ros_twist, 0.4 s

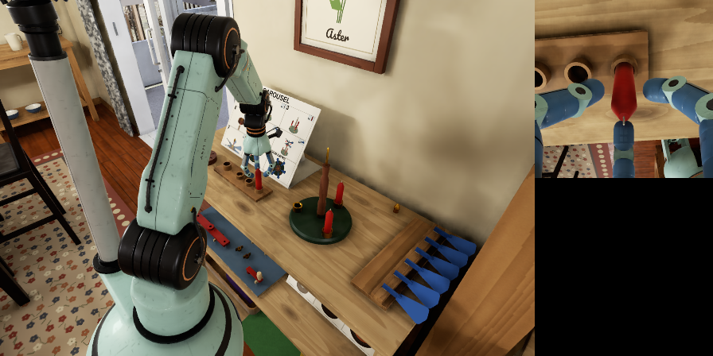R 417 251 101, 0 1 -100, -58 -81 -1, 36, tips 0 -26 147, 23 13 147, -22 13 147. Base. Camera -120 -402 735, 52 59 -62, 74 -68 -2

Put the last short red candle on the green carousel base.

twist: {linear: {x: 0.000, y: -0.001, z: -0.021}, angular: {x: 0.00, y: 0.00, z: 0.00}}
gripper: {position: 0.036}
thumb: {thumb_x: 0.000, thumb_y: 0.000, thumb_z: 0.000}
index: {index_x: 0.000, index_y: 0.000, index_z: 0.000}
middle: {middle_x: 0.000, middle_y: 0.000, middle_z: 0.000}
cmd_vel: {linear: {x: 0.000, y: 0.000}, angular: {z: 0.000}}
